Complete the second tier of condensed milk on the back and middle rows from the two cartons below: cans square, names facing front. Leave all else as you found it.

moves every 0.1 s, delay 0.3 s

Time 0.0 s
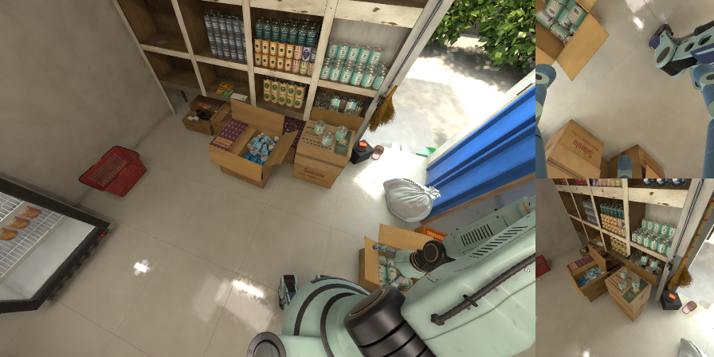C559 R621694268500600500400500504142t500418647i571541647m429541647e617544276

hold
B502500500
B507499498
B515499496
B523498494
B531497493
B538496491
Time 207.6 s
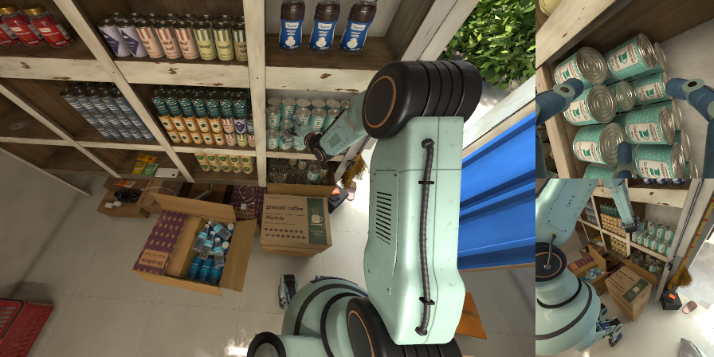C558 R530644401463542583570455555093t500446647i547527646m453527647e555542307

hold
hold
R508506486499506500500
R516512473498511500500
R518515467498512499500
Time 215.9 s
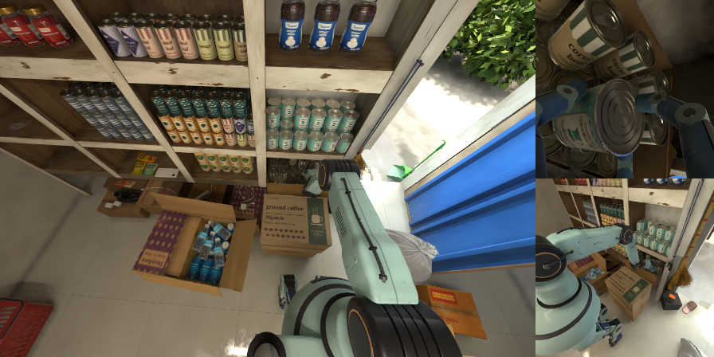C558 R576728408530547583589456493064t500449647i517510647m457525647e557618324

Ri496497500
Ri496497500
Ri495497500
Rt500506499i493496496m507495499
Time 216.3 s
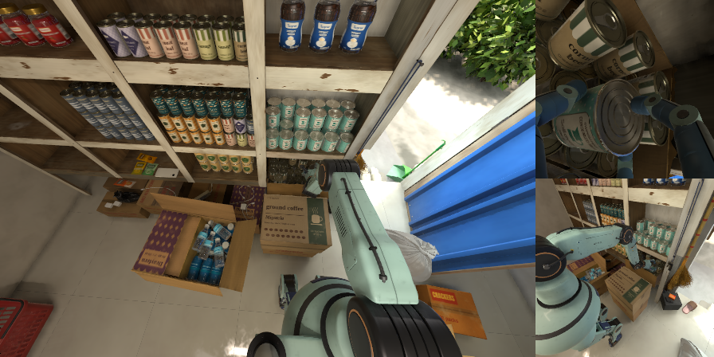C558 R576728408530547583589456493061t500449647i513507647m457525647e557618324

Rt500517497i482490487m521488495
Rt500527494i473485477m532481490
Rt500528494i472484476m534480488
hold
Rt500526494
hold
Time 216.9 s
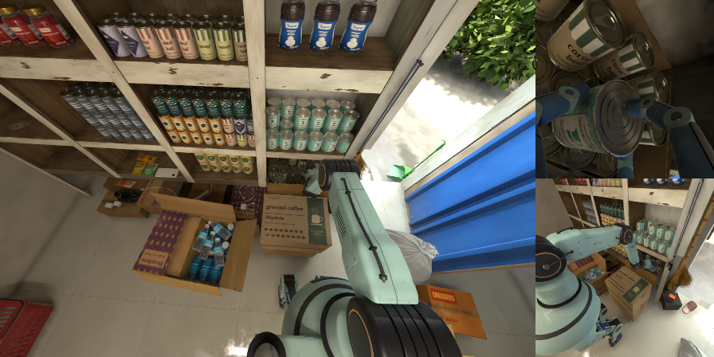C558 R576728408530547583589456492053t500452646i508505646m460524646e557618324

Ri473484477m533479488
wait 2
R500500499
R500499499
R500497499
R500495499
R500493499i474486478
R499491499i476486480
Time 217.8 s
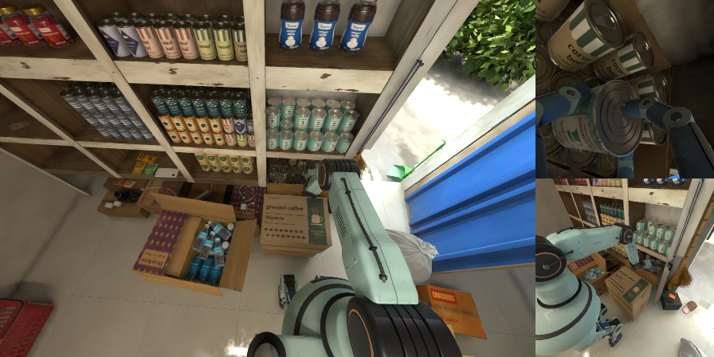C558 R576728407530547583590456492053t500452646i508504646m460524646e557617324

R499491498
R498491497
R498490496i477487481
R498491495
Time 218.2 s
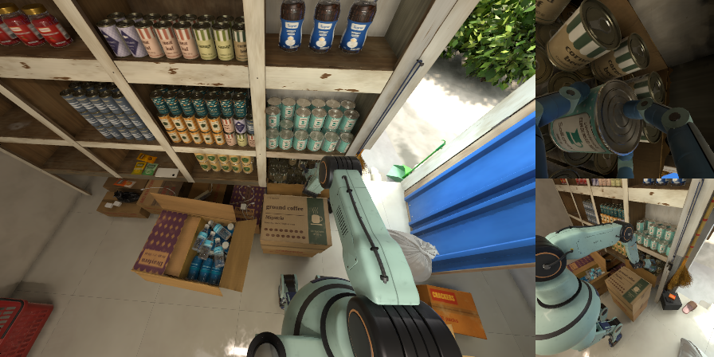C558 R575725407530547583590456493052t500452646i506503645m460524646e557615325

R498492494
R497493493
R497493492
R497492492i478488482m533479488
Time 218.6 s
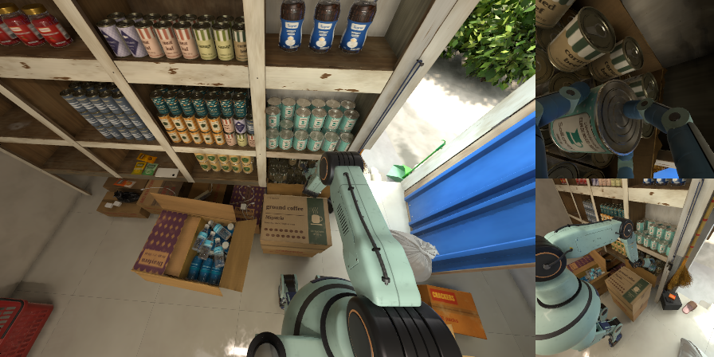C558 R575722405530547583589456493052t500452646i506503645m460524646e556610325

R497492492
R496492491
R496491491
R496492491
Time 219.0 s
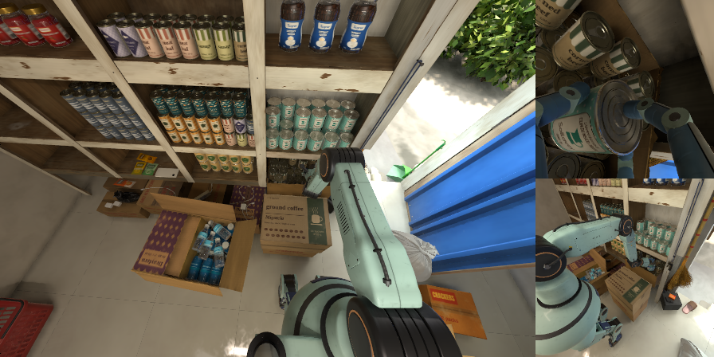C558 R573719401530547583590456493052t500452646i506503645m460524646e555606326

R497491491
R497490491
R496491491i478488483m533478487
R496490492
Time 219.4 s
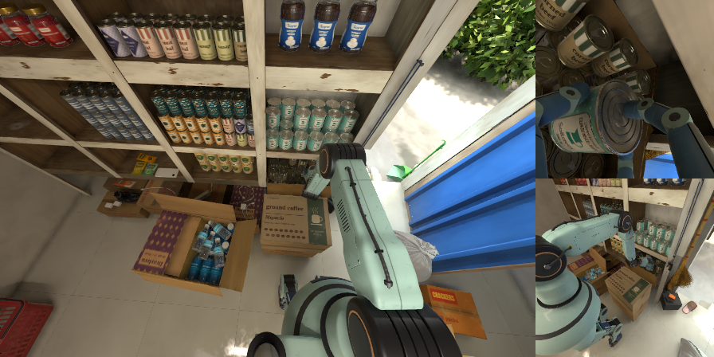C558 R572716398530547583589456493052t500452646i506503645m460524646e554602326

R497490492
R497489493
R497487495i479489484
R497487496
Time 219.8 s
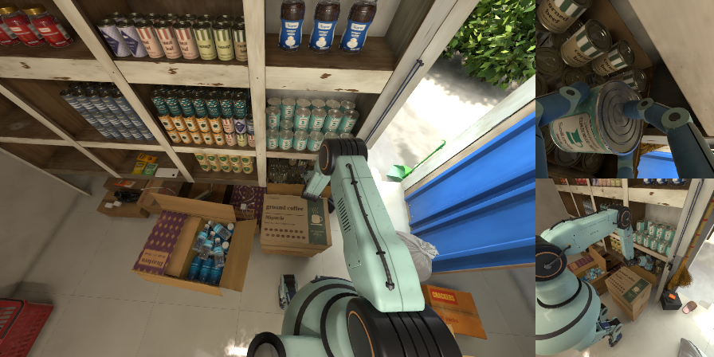C558 R570712394530547583590456493052t500452646i506503645m460524646e553597326

R498487497
R498487497
R497486495
R496486494
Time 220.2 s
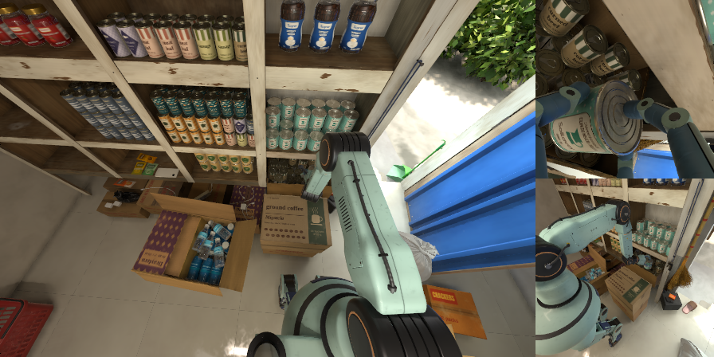C558 R569706392530547583590456493052t500452646i506503645m460524646e552592326

R497488493
R497489493i480489485m532477487
R498492495
R499494497
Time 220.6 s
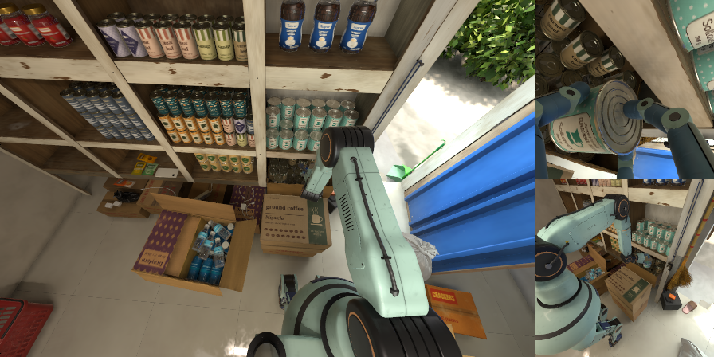C558 R568701390530547583590456493052t500452646i506503645m460524646e551586325

hold
hold
Rt500527493i480490486
hold
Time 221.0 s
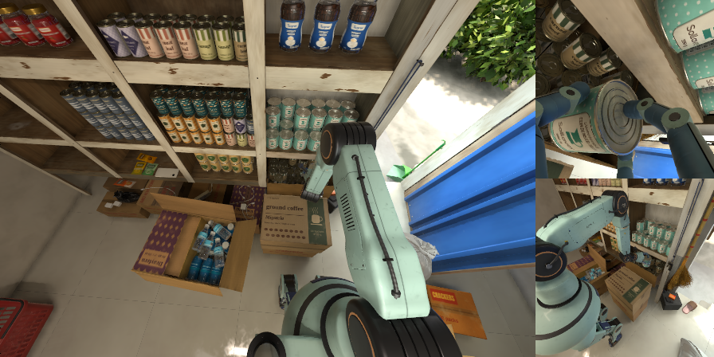C558 R567698388530547583589456493052t500452646i506503645m460524646e550583324

hold
R499497499
R497493499501499500500
R495488499501497500500
R493483499501496499500
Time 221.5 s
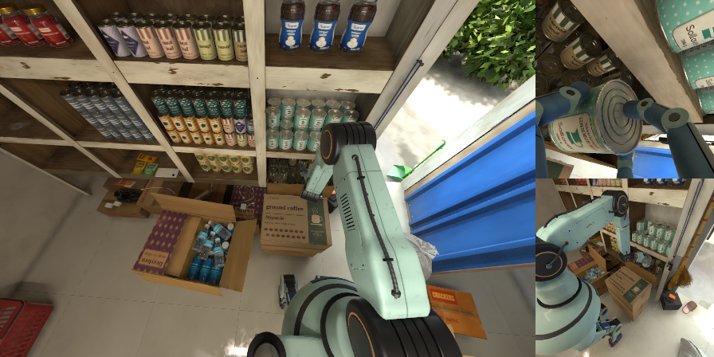C558 R567698388530547583589456493051t500452646i506503645m460524646e550583324

R490477498502494499500i481490487
R488472497503493500500
R486467496503492500500
R485465497503491499500
